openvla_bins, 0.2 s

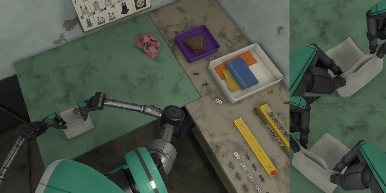R -313 107 1160, -17 74 65, -65 -59 49, 0, tips 15 38 126, 17 53 126, 7 44 67, -10 42 59, -22 41 54. L -408 147 1141, 44 46 77, 19 79 -58, 0, tips 15 -39 125, 18 -53 126, 7 -45 63, -10 -43 56, -21 -42 51. Base. Camera 2042, 0 -39 -92

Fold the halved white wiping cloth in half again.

123 119 138 110 145 128 0 128 128 128 128 128 128 128 128 128 128 128 128 128 128 128 122 119 138 104 131 120 2 128 128 128 128 128 128 128 128 128 128 128 128 128 128 128 128 128 128
